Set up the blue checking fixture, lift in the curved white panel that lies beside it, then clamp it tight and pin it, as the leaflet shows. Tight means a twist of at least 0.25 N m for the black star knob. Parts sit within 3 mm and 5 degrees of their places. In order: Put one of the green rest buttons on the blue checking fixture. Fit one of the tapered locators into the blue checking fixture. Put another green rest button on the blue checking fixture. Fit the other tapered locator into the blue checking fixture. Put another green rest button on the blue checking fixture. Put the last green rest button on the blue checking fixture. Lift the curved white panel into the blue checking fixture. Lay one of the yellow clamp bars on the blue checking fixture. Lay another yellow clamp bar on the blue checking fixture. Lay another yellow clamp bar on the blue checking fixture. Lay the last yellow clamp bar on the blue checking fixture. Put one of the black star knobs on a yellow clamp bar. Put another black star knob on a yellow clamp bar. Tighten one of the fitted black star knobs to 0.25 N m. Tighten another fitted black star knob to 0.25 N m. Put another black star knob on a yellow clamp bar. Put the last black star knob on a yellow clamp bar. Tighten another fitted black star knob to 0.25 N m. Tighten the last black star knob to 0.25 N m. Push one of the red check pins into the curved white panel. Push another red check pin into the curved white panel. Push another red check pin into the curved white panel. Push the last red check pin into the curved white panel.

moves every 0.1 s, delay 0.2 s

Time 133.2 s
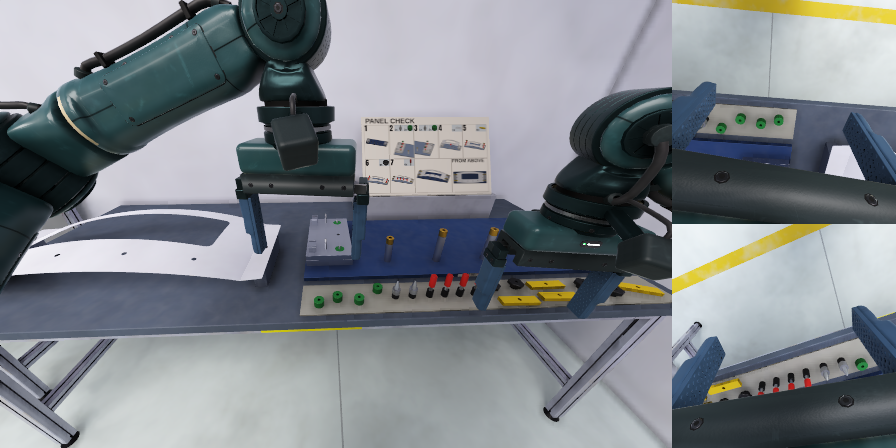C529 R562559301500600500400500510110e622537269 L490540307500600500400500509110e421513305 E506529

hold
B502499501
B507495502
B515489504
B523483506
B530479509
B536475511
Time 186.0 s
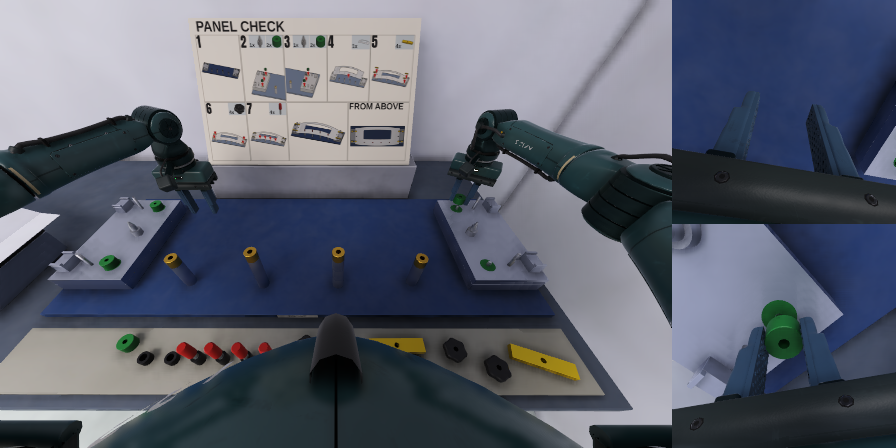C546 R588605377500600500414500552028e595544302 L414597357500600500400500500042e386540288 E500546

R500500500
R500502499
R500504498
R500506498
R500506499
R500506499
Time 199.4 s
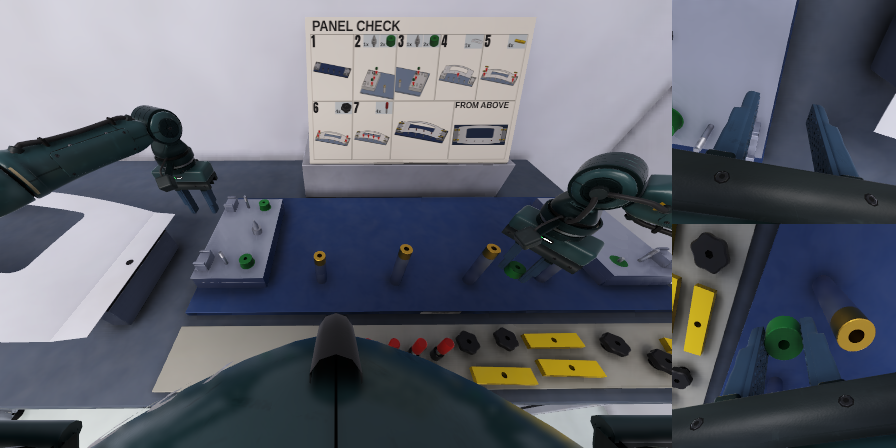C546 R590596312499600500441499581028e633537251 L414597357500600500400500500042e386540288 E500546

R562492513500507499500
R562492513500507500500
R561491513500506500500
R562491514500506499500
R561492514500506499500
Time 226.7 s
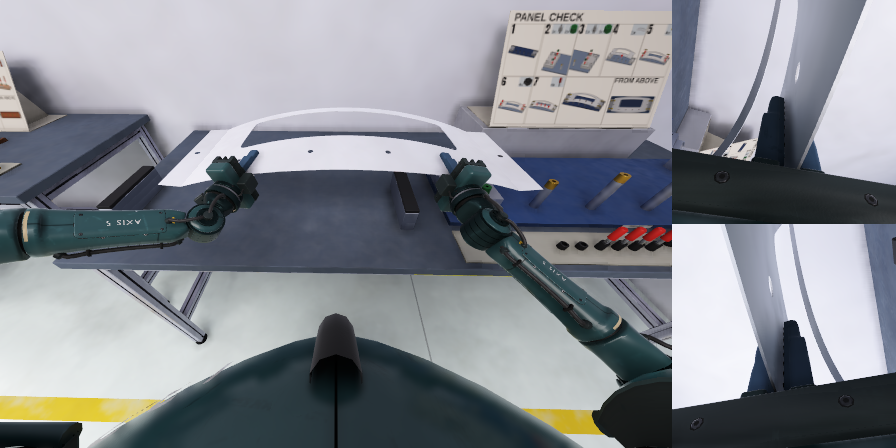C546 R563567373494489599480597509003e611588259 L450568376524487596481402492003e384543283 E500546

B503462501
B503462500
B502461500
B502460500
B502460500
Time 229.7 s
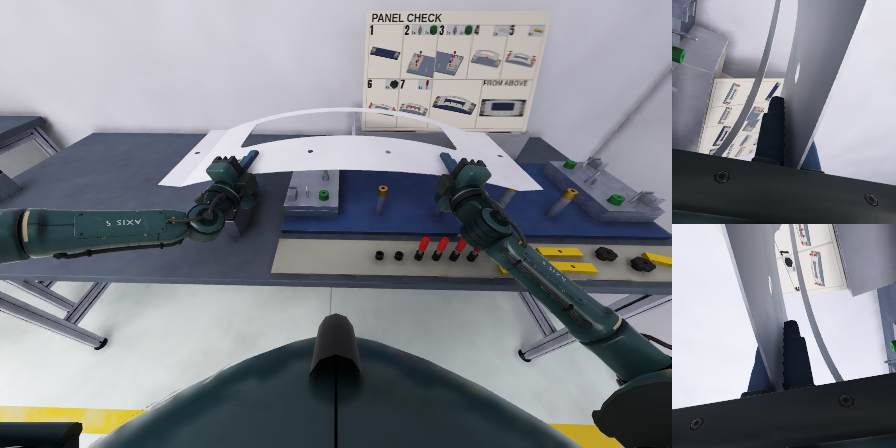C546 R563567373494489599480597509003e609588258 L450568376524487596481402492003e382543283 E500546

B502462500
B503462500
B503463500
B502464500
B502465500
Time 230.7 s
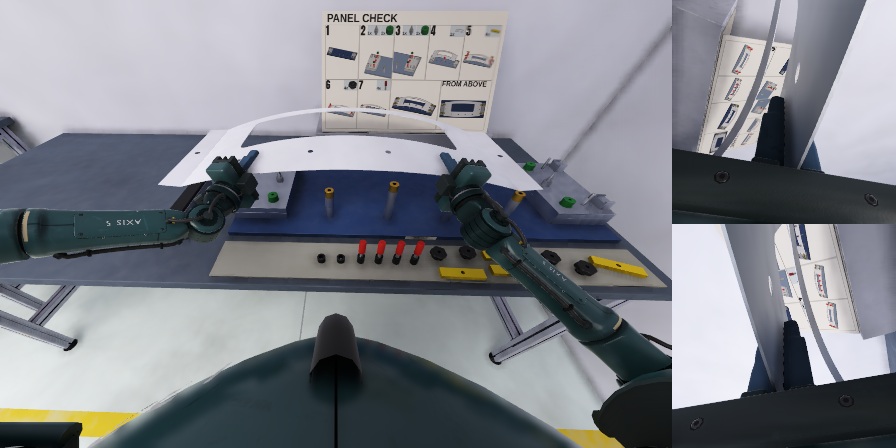C546 R563567373494489599480597509003e611588259 L450568376523487596481402492003e384543283 E500546

B502470500
B502470500
B501471500
B501473500
B502474500
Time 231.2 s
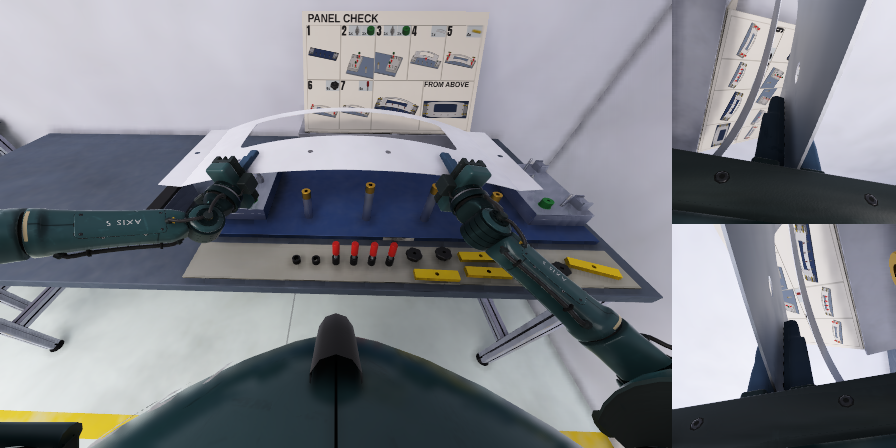C546 R563567373494489599480597509003e611588258 L450568376524487596481402492003e384543283 E500546

B502475501
B502475501
B501477500
B501478500
B501479500
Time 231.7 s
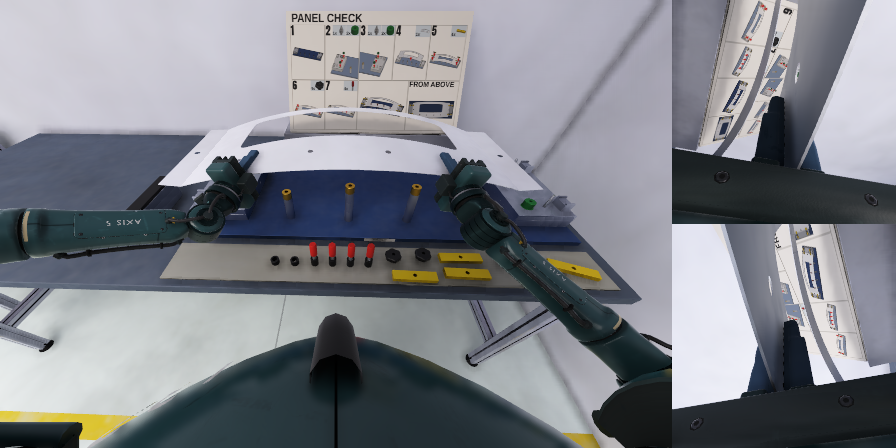C546 R563567373494489599480597509003e611588259 L450568376524487596481402492003e384543283 E500546

B501480500
B501481500
B501483500
B501484500
B501486500
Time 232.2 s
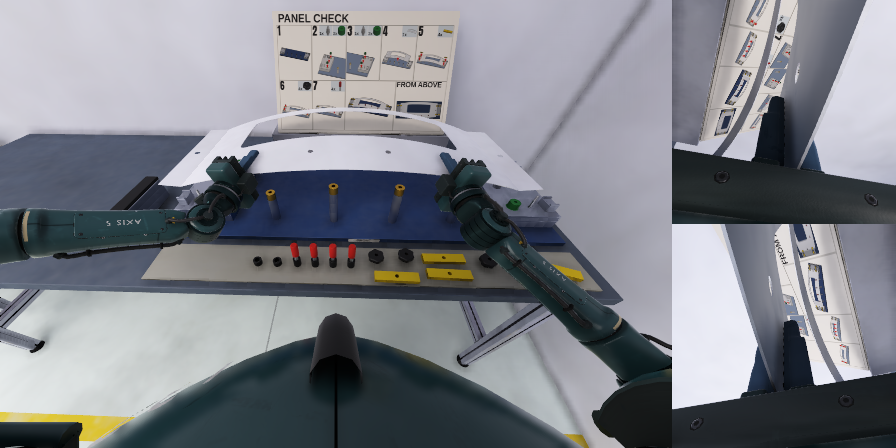C546 R563567373494489599480597509003e609588258 L450568376524487596481402492003e382543283 E500546

B501487500
B501488500
B501489500
B500490500
B500491500
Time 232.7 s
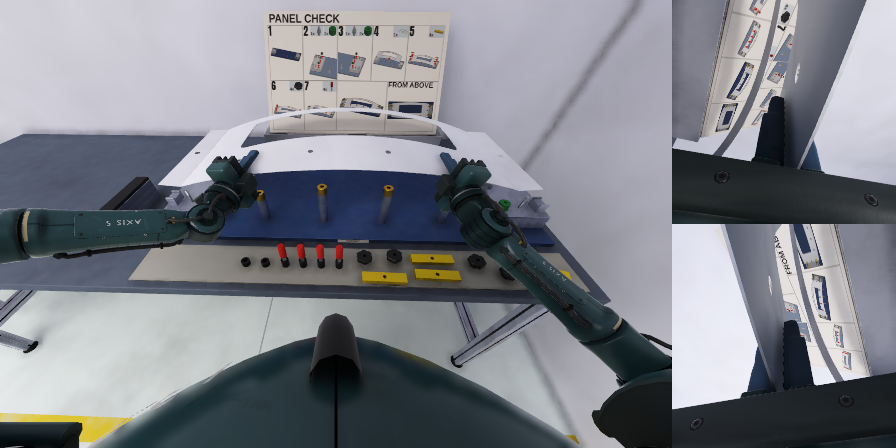C546 R563567373494489599480597509003e610588258 L450568376524487596481402492003e383543283 E500546

B500493500
B501494500
B501496500
B500497500
hold
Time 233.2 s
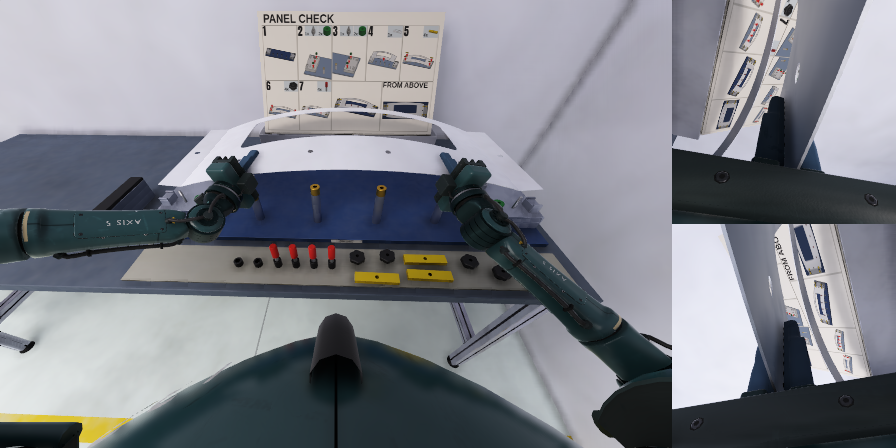C546 R563567373494489599480597509003e610588259 L450568376524487596481402492003e383543283 E500546

hold
hold
hold
R500496499504500500500 L500498500503500500500
R500499499506500499500 L500501501506501499500
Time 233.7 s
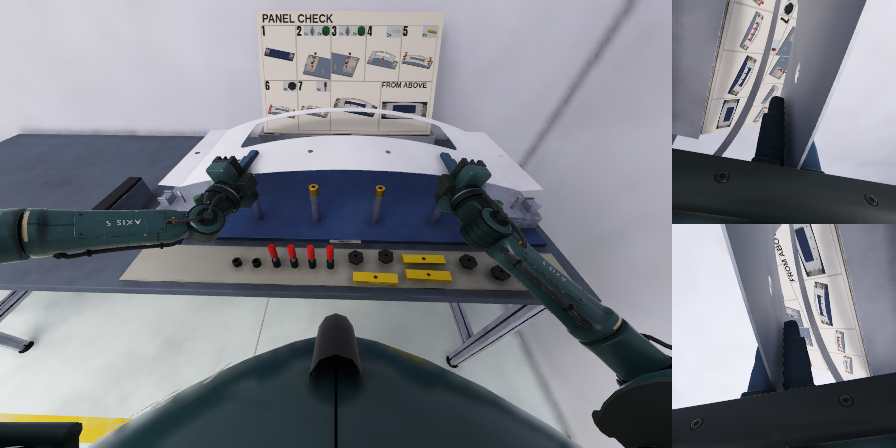C546 R563567373494489599480597509003e610588258 L450568376524487596481402492003e383543283 E500546

R500507501508500499500 L500510503
R499516502 L499517503
R499524501 L499523502504500500500
R499522499504500499500 L499522500
R499514497 L499515498e508511506
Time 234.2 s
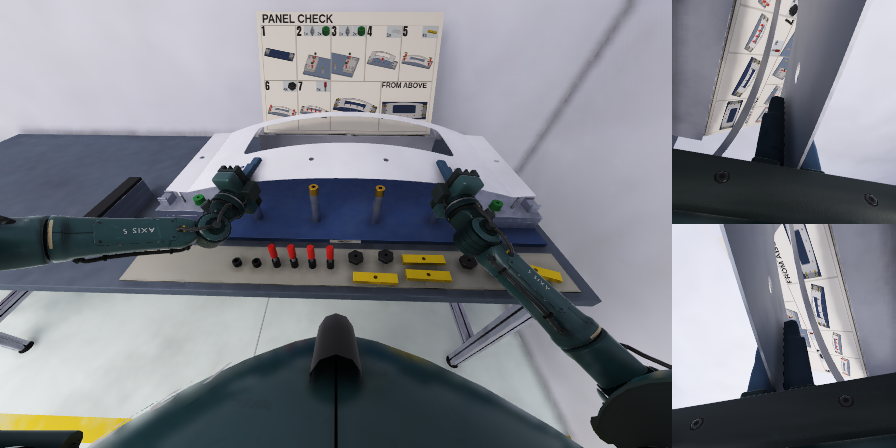C546 R563574374494487599479597512003e605593257 L450575378524485596480402490003e384547284 E500546

R499507497 L499508498
R500499498 L500500499
hold
hold
hold
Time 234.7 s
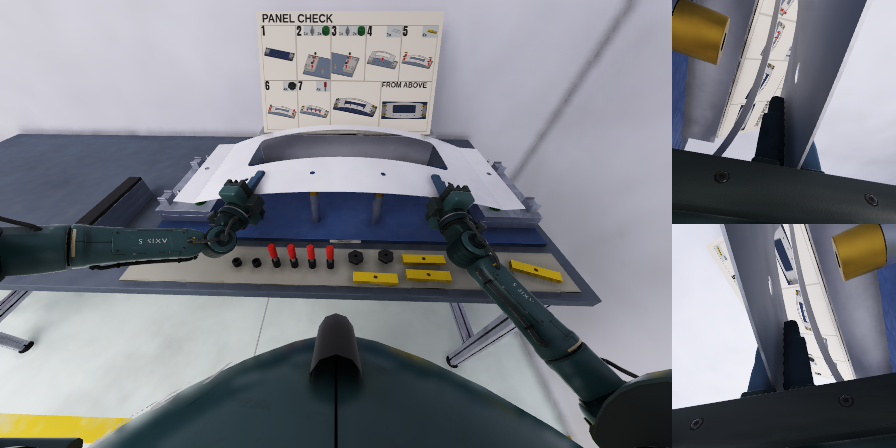C546 R563583374495488599479597511003e600599253 L450583378525486596481402491003e387551286 E500546

R499491499 L499494499505500499500
R498492500 L499496500
R499494501505500498500 L499498501
R499496500 L499499500
R499498499505500499500 L500499499
R499498498 L500499498505500499500
R500498498 L500500498
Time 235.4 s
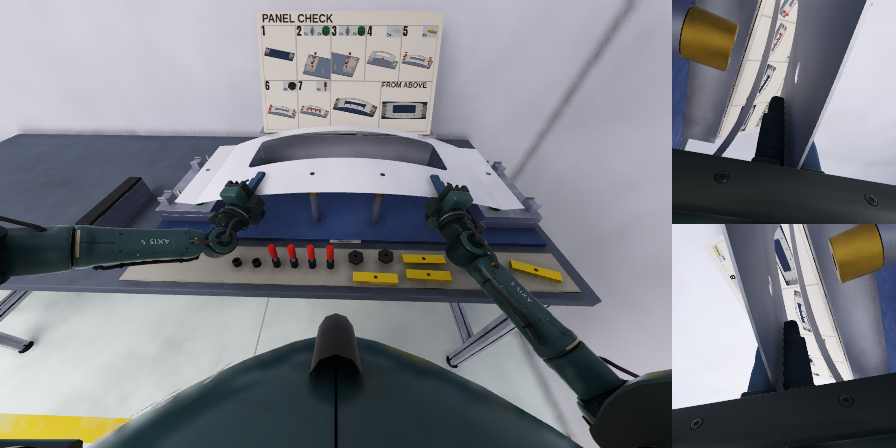C546 R563584375495488599480597511003e598600253 L449585379525486596481402491003e387551287 E500546

R499498498 L500500498
R499498498 L499500498
R499497498 L499500499
R499497499 L500499499
R499497499e485510495 L500499499
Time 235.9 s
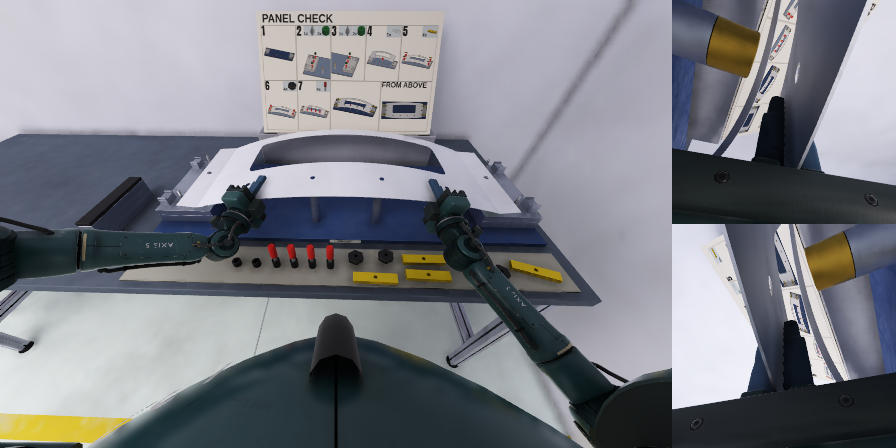C546 R563587375495488599480597511003e596601252 L449588379525486596481402491003e388553287 E500546

R499497498e484510495 L500500498
R499497498e483510494 L500500498
R499497498504500499500e485509496 L500499498504500499500
R499496499503500499500e490506497 L500497499503500499500
R499496499502500499500e495503499 L500497499502500499500
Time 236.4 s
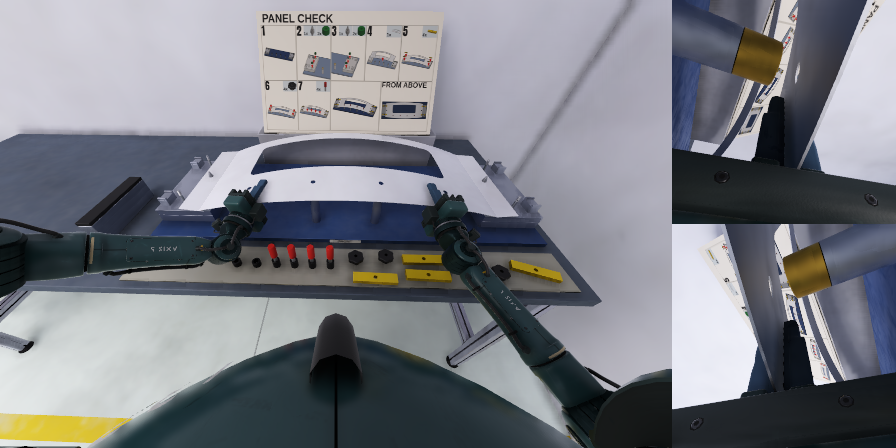C546 R563590375495488599479597511003e594603251 L450591379525487596481402491003e389555287 E500546

R500498499501500500500e498501499 L500497499501500500500
R500499498e499501499 L500498499
R500500498501500500500
hold
hold
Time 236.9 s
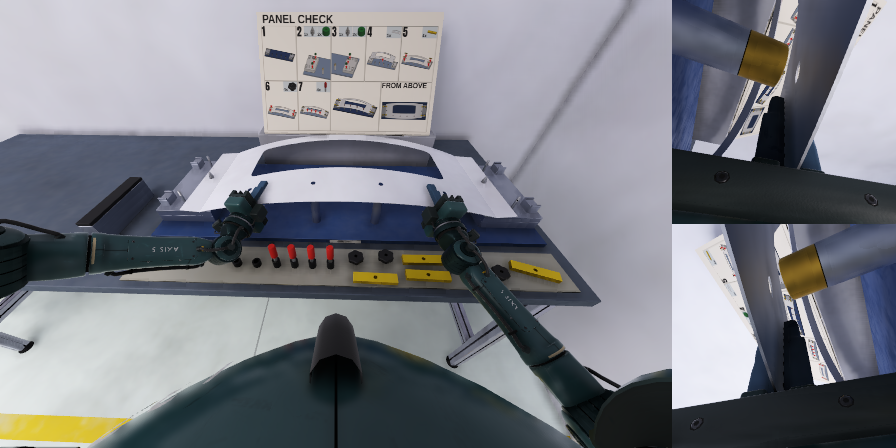C546 R563591375495488599479597510003e595603251 L450592379525487596481402492003e389555288 E500546

R500499499500500500533 L500499499500500500533
R500499497 L499499497
R500500488 L498503489
R501504478 L495507480
R502505467 L492507468e486499485
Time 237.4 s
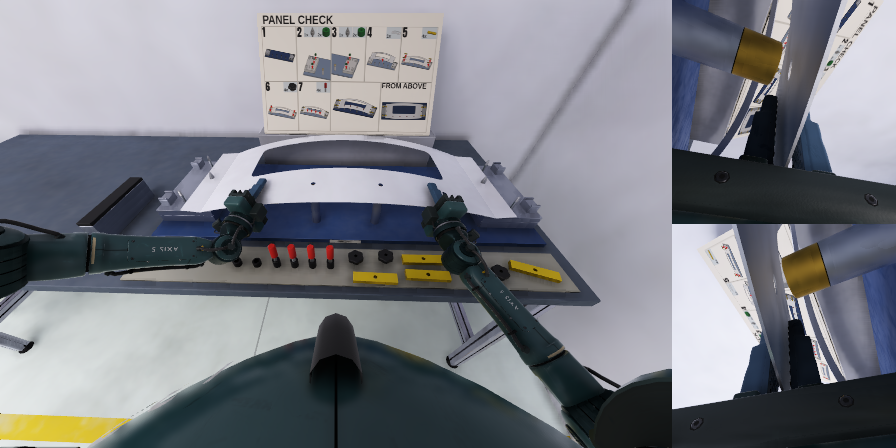C546 R563590375495488599479597511015e595603252 L449591379524486596480402491018e389555288 E500546

R503505458 L490507460e483498481
R502506455 L489507458e483499479
R504505458499500500500 L489505461
R511506469494501500500 L492496470
R520508479488502500500 L496488480500500500504
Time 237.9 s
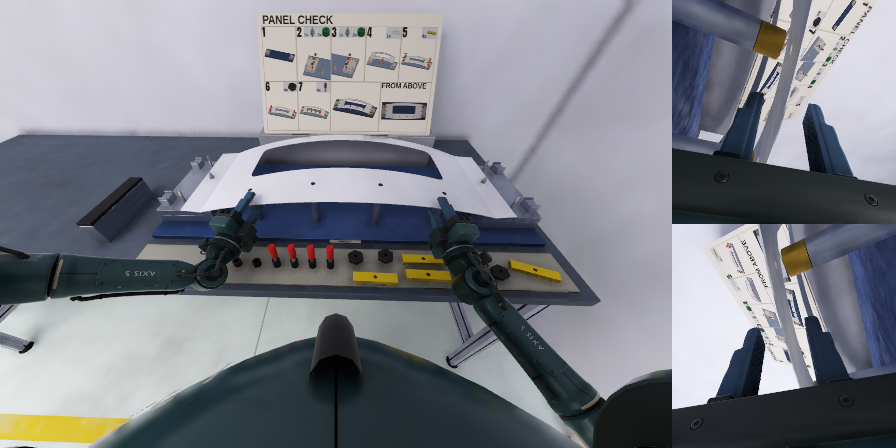C546 R564593355495489599479597510036e599602230 L445594360524487596481402492036e380554277 E500546

R529513487479503499504 L504485489498500501500
R536515490473504499500 L511486494495500502497
R542517490468505499500 L518490495490500502500
R545519487466505500497 L525498494485500503500
R546518486465505501500e533412523 L532504492481500505500e509491518
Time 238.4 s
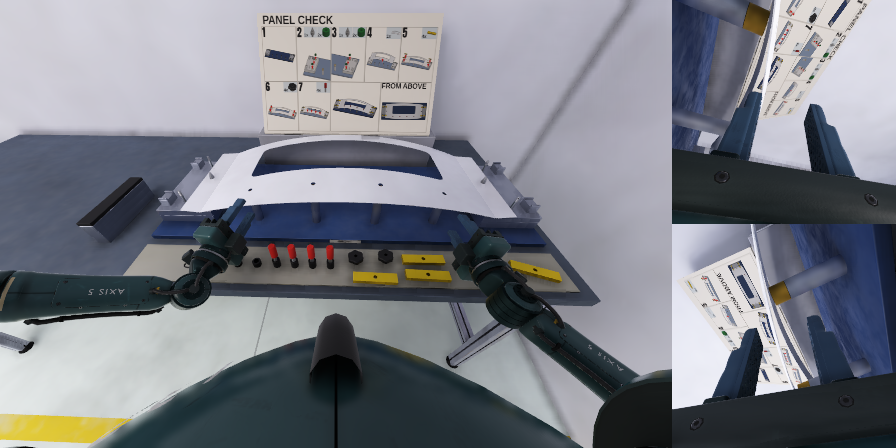C546 R578599346499522597480595478040e625575232 L446588352524492597482402497036e376551273 E500546

R545517486466505502500 L539508489478500506500e517488528
R544514485469506502500 L543510487475500506500e524486535
R541514484469506503500 L545511485473499507500e532486540
R540515483468506503500 L546511484472499507500e539482542
R540515482467505504500 L549511482471500507500e548479542
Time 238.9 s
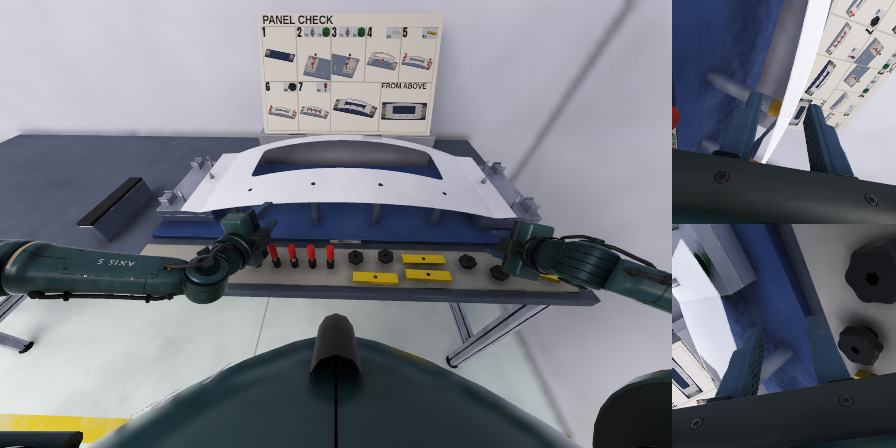C546 R601608338506573568475567430037e634544240 L465591347523531592491406534036e386544288 E500546

R542515480466505505500 L551512481469500508500
R542514479465505506500 L555512478467499508500
R532512482471503506500 L557511476465499508500
R521508488480502504500 L558510474464499508500
R510504493490502501500 L557508473465500508500
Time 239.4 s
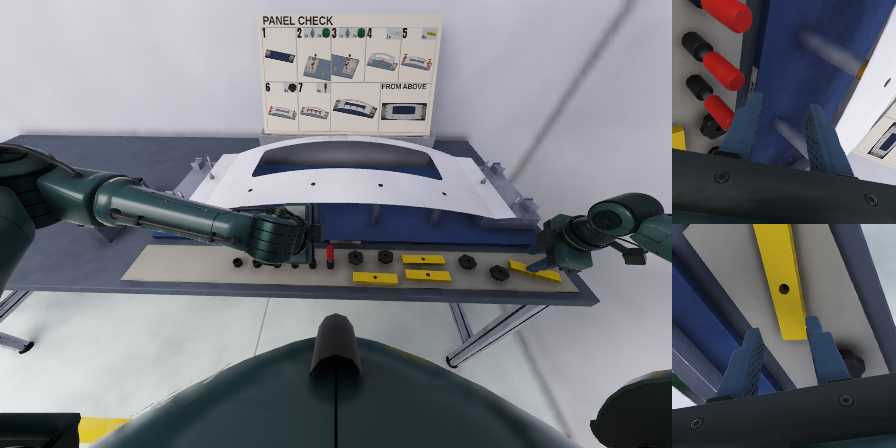C546 R621615330503598519466519408037e632554245 L489597339515573567501433574036e409537305 E500546

L554508474466500507500
R501501500499500499500 L545511477470500506500
L534516482476499505500
L522526490486499503500
L512535496e516518497
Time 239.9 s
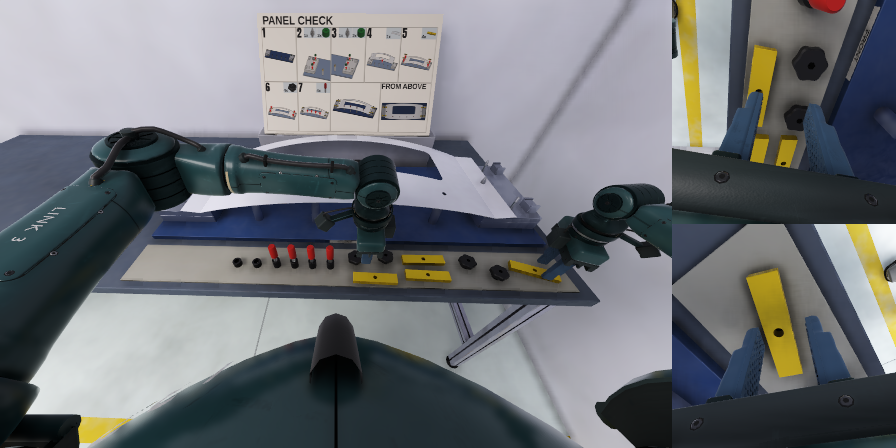C546 R627617326500600500464500407037e629560251 L517602326503599512506488599036e442539312 E500546

L504534499e507514498
L501526500
L500514500
hold
hold
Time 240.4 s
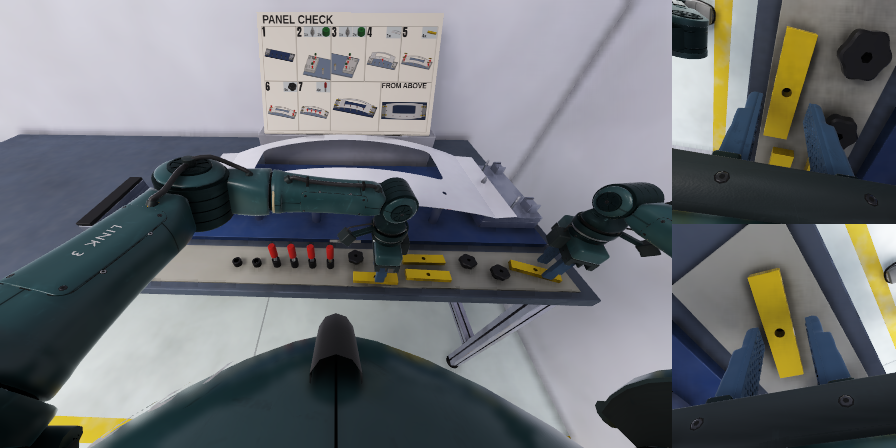C546 R627617326500600500464500407037e629560251 L524617323500600500505500600036e452548311 E500546

hold
R496506504 L499507502
R493513508 L498514503
R494518507 L498517503
R498516502 L499515502
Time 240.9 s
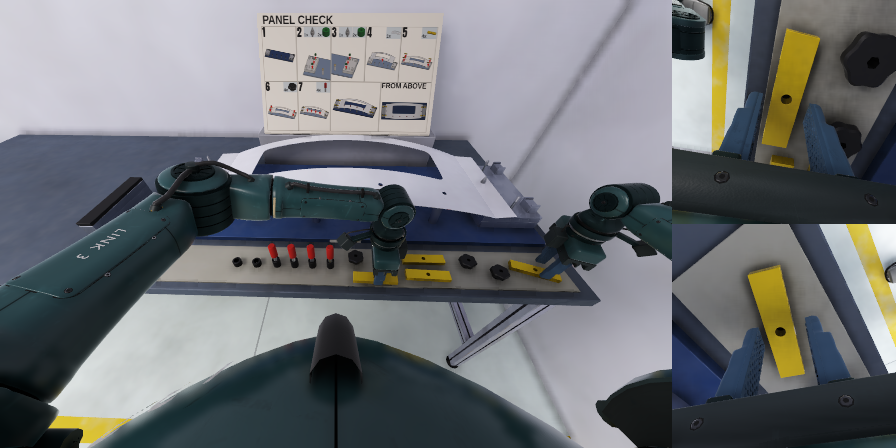C546 R625619328500600500464500407037e628562253 L524620324500600500505500600036e452549311 E500546

R500510499 L499509501500501499500
L500503500
L499501500500500500500
R500501501500500500463 L500501500500500501463
hold
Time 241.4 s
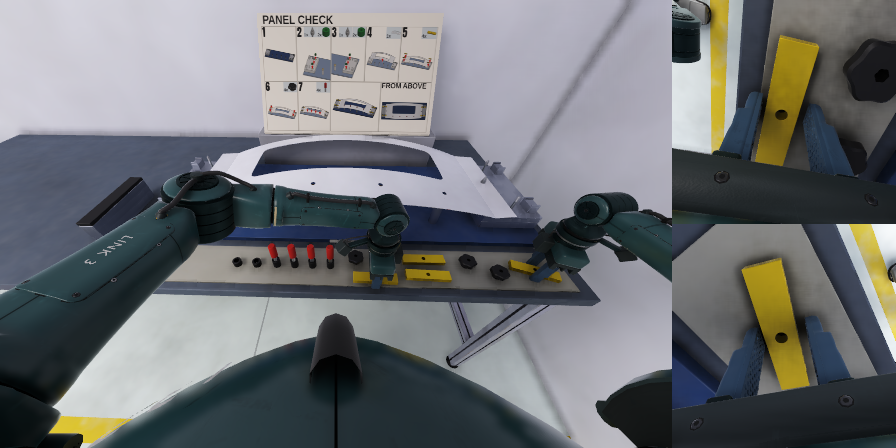C546 R625624329500600500464500407037e627564254 L523624325501600500506500600036e452552310 E500546

L500501500500500500500
hold
hold
hold
R502490500 L500491500
R507479499500499500500 L500479500
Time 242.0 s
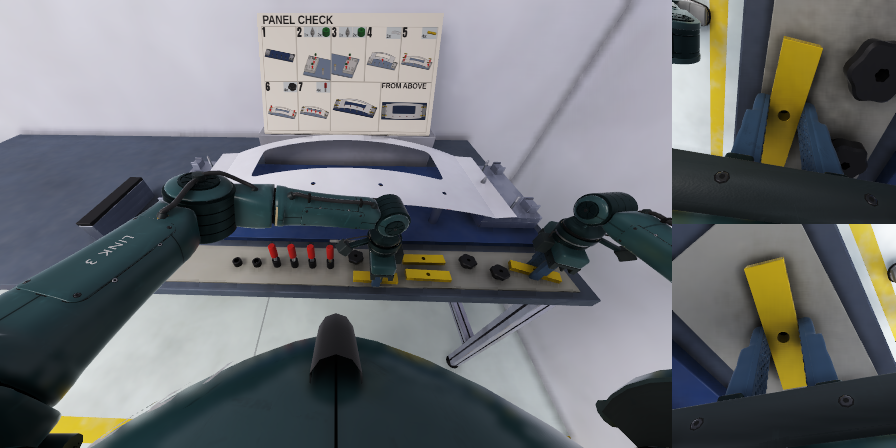C546 R625624329500600500464500407026e627564254 L523624325500600500506500600025e452552310 E500546

R520466497500495500500 L499464501
R533459495500490500500 L496456501e493475504
R543456493500488500500 L487458505e486474504
R547458492500487500500 L476465511
R547460492500488500500 L463476517
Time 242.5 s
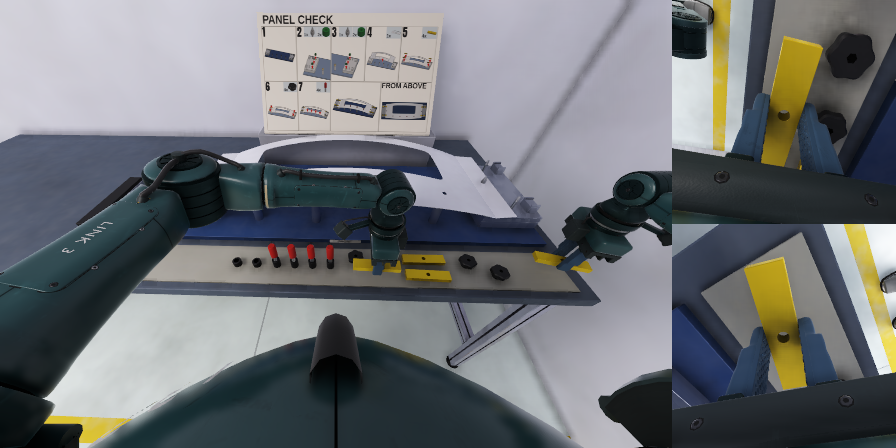C546 R637607327500600500475500403026e630556252 L521607325500600501506499600025e448542312 E500546

R545463492500488500500 L454482521
R539475493499489500500 L447486524500499500500
R531489495499491499500 L445486525
R519506497500495499500 L443486526e458489491
R509516499 L443485526
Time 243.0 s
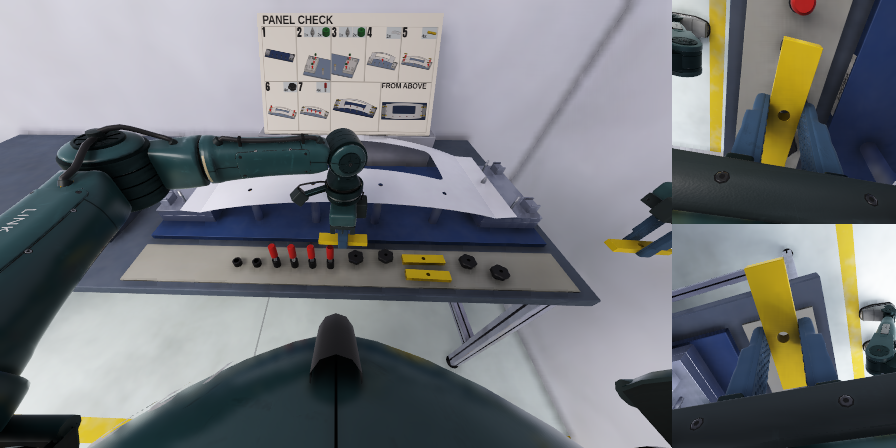C546 R659592323499600500496500400026e631551256 L497597336501600501505499600025e426537310 E500546

R503513499 L444485525
L443485525
L444485525
L444485525500499500500e475494487
L443485526e479492488
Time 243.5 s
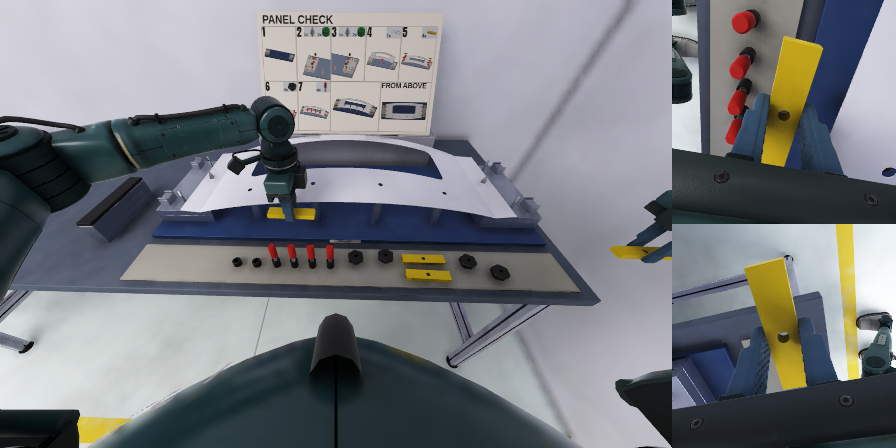C546 R661596323500600500497500400026e631552255 L467589349501600500505500600025e407534304 E500546

L444485525500499501500e483493489
L444485525e488493492
L444485525
L445486525
L448488523
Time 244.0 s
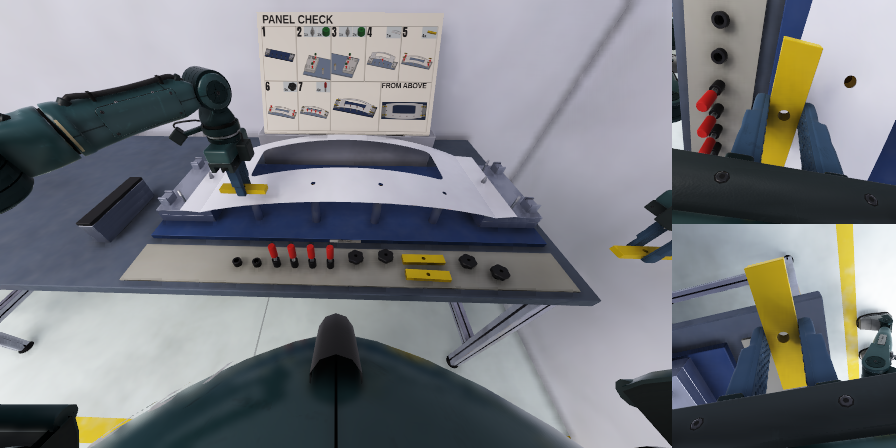C546 R661596323500600500497500400026e630552255 L437581363500600500504500600025e399530298 E500546

L455494521
L465502516500499500500
L479518510
L489530506
L496532502e499510499
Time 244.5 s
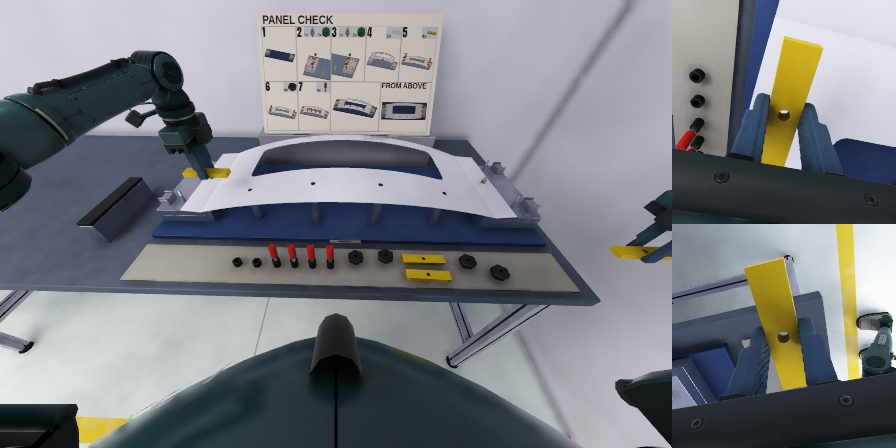C546 R661596323500600500497500400026e630552255 L415581372501600499503501600025e400531299 E500546

L499525501
L500513500501500500500
hold
hold
hold
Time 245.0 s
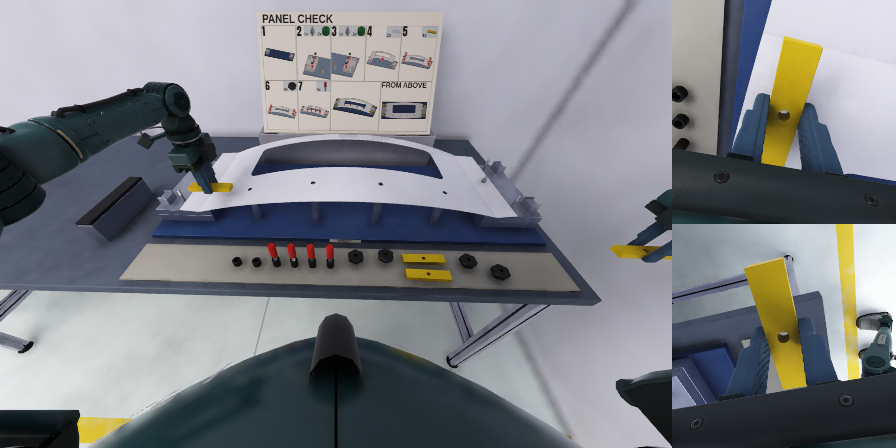C546 R661596323500600500497500400026e630552255 L414591372500600500503500600025e400535299 E500546

hold
L500500500 B506503499
B516509498
B528516497
R499500502 B538522497
B547527496
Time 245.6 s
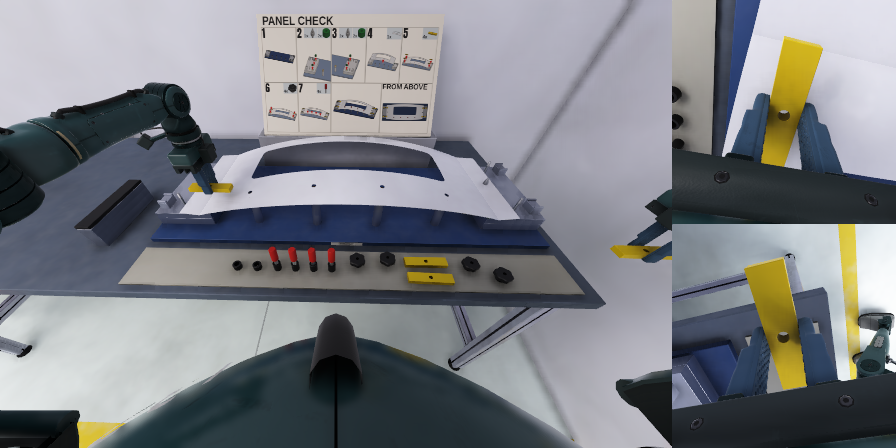C546 R661596323500600501497501400026e631552254 L414591373500600500503500600025e400535298 E500546

B553531495
B556532494
B556532495
B554531495
B549528495
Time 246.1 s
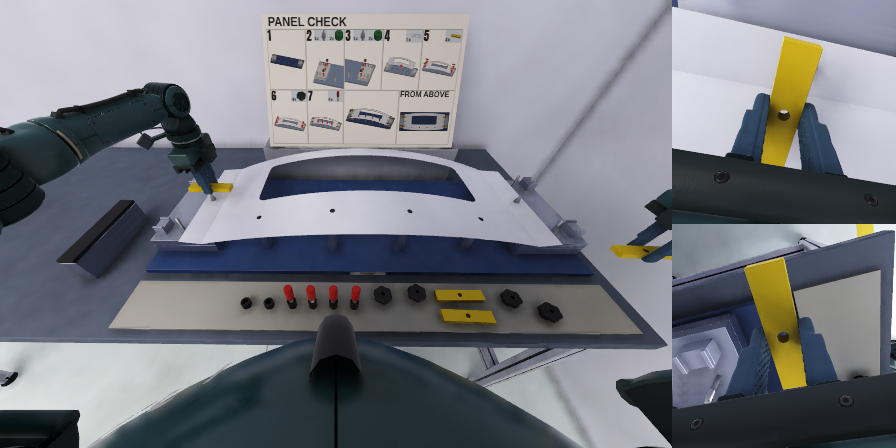C546 R662596323500600500497500400026e632552252 L414591372501600500503500600025e401535296 E500546

B542524496
B533519497
B523513498
B511506499
hold
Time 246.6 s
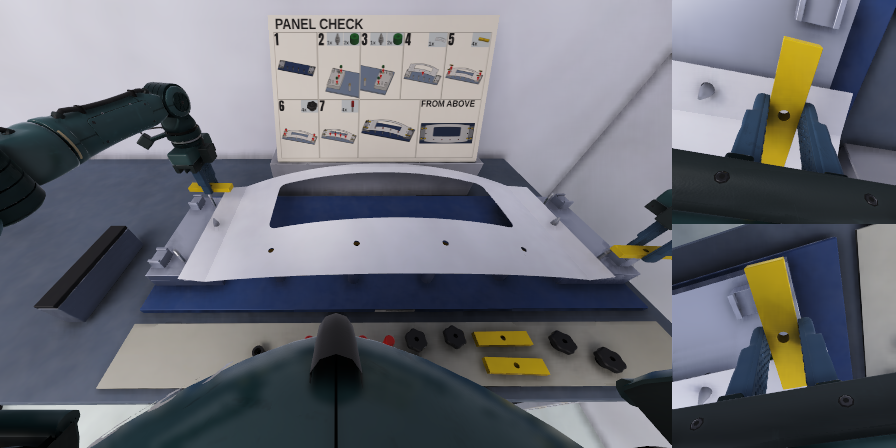C546 R662596323500600500497500400026e631552254 L414591372501600500503500600025e400535297 E500546

hold
hold
hold
hold
hold
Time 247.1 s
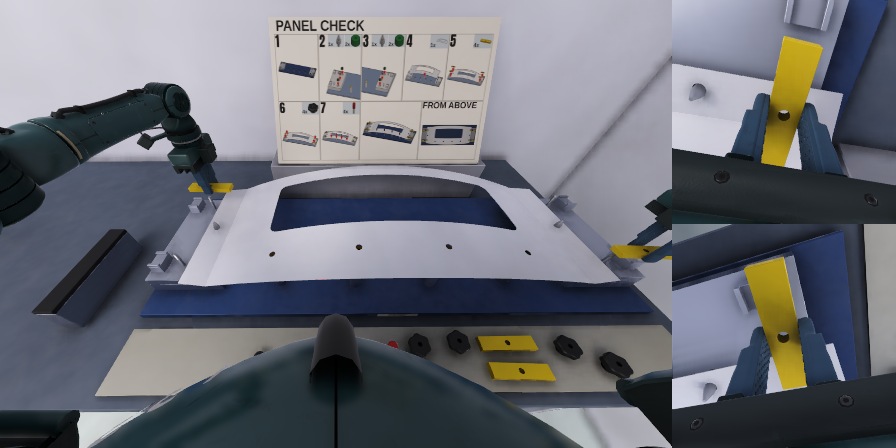C546 R662596323500600500497500400026e630552255 L414591372500600500503500600025e399535299 E500546

hold
R495500505500499500500 L494506496500499500500
R490501509500498500500 L488511492500498500500
R487503511500497500500 L485515490500498500500
R489504509 L486513490500498500500
R494503505499499500500 L492508494
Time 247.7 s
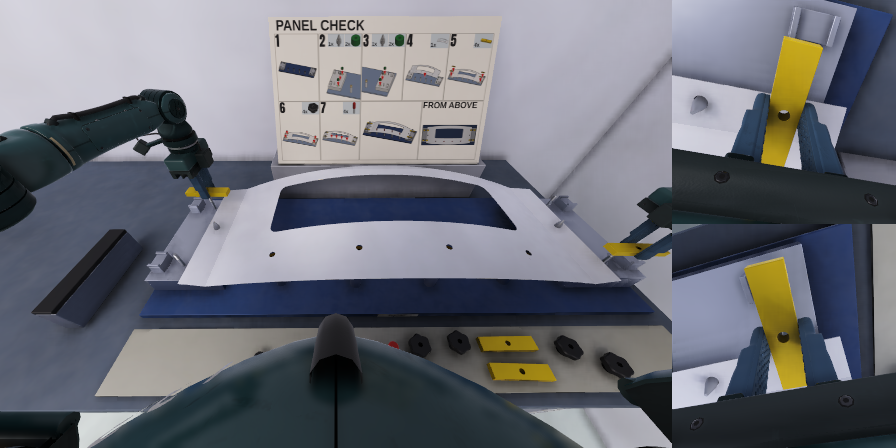C546 R659596325500600500499500400026e630552256 L411594370500600500501500600025e397536297 E500546

R498501502 L497502498
hold
hold
hold
hold
R500500499 L500500501
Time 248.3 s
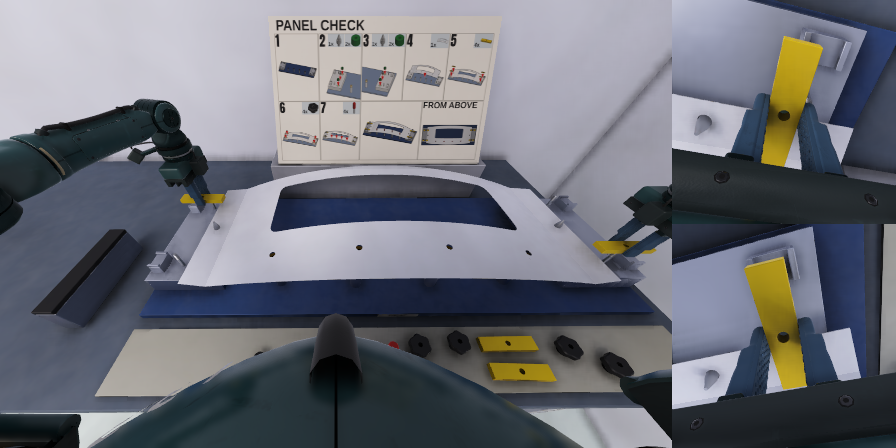C546 R657597328500600500500500400026e629554259 L408597368500600500500500600025e394537295 E500546

R499501499 L500500503
R498502499 L501500505
R498503499500499500500 L501500506
R499503499 L501500506
R499503499 L500500506500499501500
R499502500 L500500505
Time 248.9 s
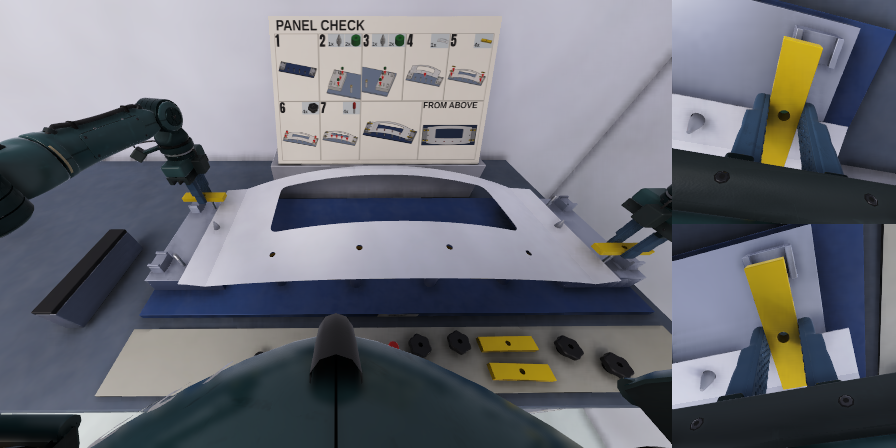C546 R656598327500600499501499400026e629554258 L408597370500600500500500600025e396538297 E500546

R500503500 L500501505
R500503500 L500501505
R500504500 L500502505
R500503500 L500503504
R500503500 L500504503
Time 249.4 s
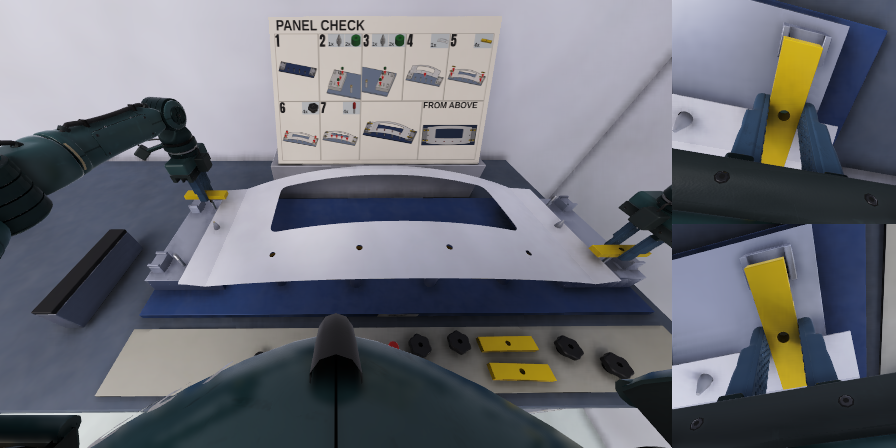C546 R656600327500600500501500400026e629554257 L408598373500600500499500600025e400538299 E500546

R500503500 L500504502
R500504500 L500504501
R500503500 L500505500
R500503500 L500505500
R500503500 L500505500
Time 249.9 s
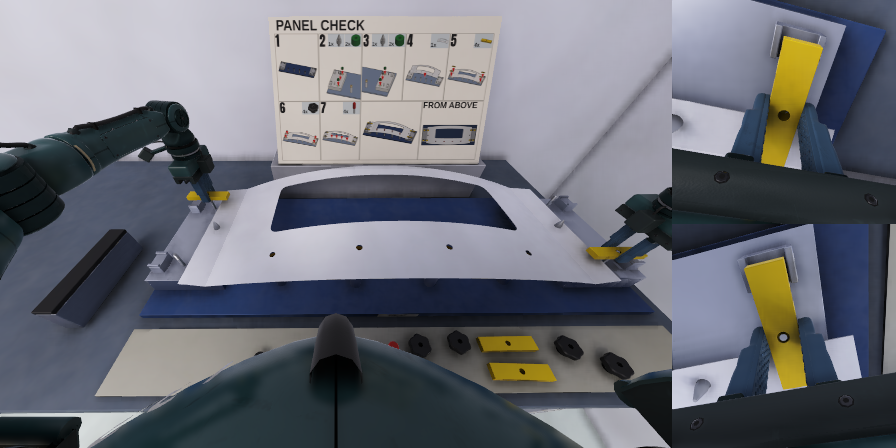C546 R656602327500600499501499400026e629555257 L408600374500600500499500600025e401539300 E500546

R500503500 L500505500
R500503500 L500505500
R500503500 L500505500
R500503499 L500506500
R500503499 L500506500
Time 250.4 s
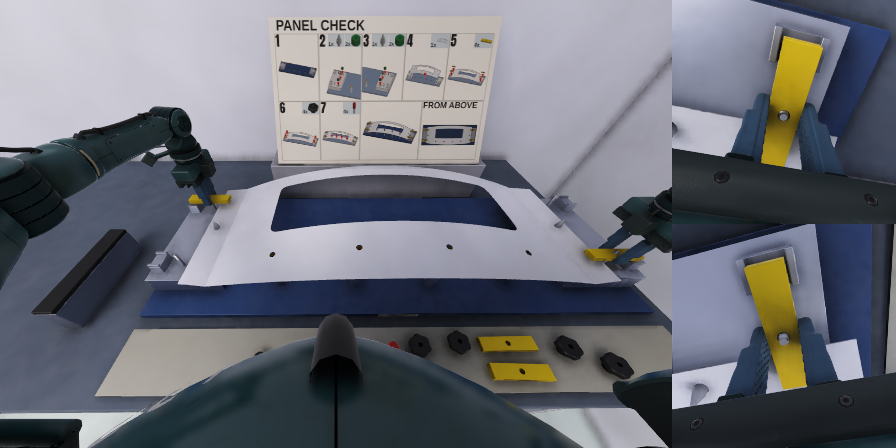C546 R656604327500600500501500400026e629555257 L408603374500600500499500600025e401541300 E500546

R500502500 L500504500
R500502500
hold
hold
R500500500500500500500
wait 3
R500500500500500500515 L500501500500499500514
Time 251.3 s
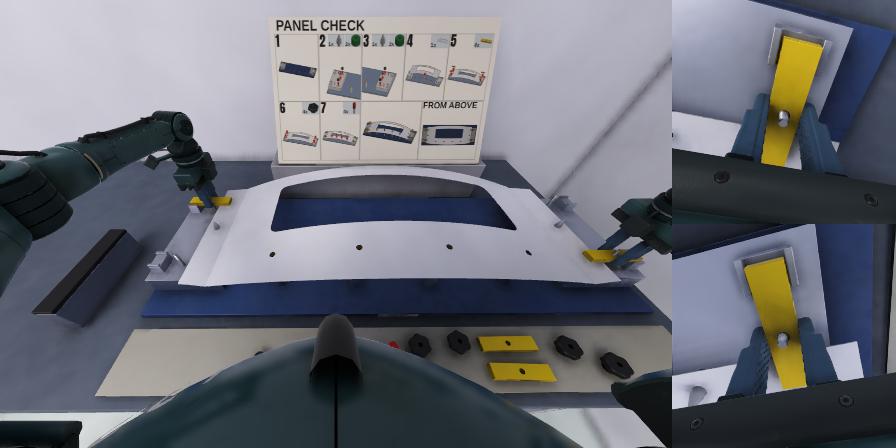C546 R656604327500600500501500400026e629556257 L408605374500600500499500600025e402542300 E500546

R500500500500500500511 L500501500500499500511
L500501500
hold
R500497500
R500488500
R498477499
